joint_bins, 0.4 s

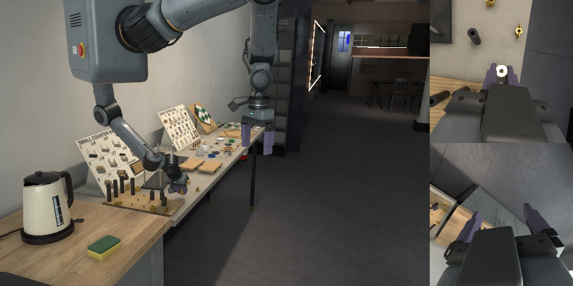R joints -44 118 20 130 -57 -1 145, 336 -364 396, 0 0 -100, 0 -100 0, 94. L joints 6 19 -67 70 41 -57 69, 377 193 37, 46 34 -82, 59 -80 0, 23. Torso joints 785. Base. Camera -364 -1148 690, 55 79 -26, 83 -56 2

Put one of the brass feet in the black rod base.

128 128 128 128 128 128 128 255 121 169 132 198 155 86 116 0 128 128 128 128
